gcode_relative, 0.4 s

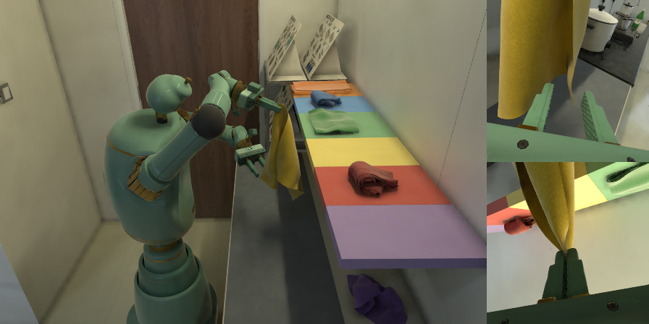R 486 -82 1352, 89 -33 -31, 35 94 0, 2. L 434 -48 1092, 45 -84 -31, -88 -47 0, 36. Base. Camera 412 -1181 1767, -3 87 -49, 100 2 -3

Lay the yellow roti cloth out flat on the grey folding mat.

T1 G91 G1 X0.0 Y0.0 Z0.0 A0.0 B0.0 C0.0 S3.0
T2 G91 G1 X9.1 Y-14.8 Z-4.7 A0.0 B0.0 C0.0 S35.7
